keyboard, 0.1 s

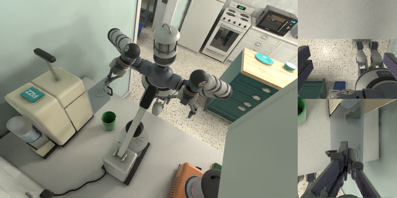R -123 552 519, -50 86 -7, -78 -41 48, 0. L 265 564 396, 0 100 0, -89 0 47, 120. Camera 782, 14 78 61, 98 -18 0

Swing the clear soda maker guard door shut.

R> a6 w4 k1
